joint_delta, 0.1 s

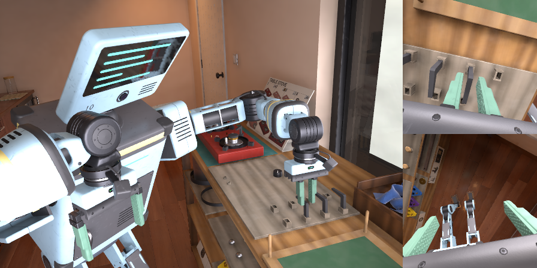R joints 138 45 -79 125 -62 102 -96, 352 -175 1110, 0 0 -100, 0 -100 0, 110. L joints -50 122 79 98 97 -85 3, 531 335 977, 6 -5 -100, -60 -80 0, 24. Torso joints 409. Base. Camera 818 -445 1479, -61 72 -33, 78 62 -8

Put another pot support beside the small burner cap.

L509505460503501533502500 B500500500
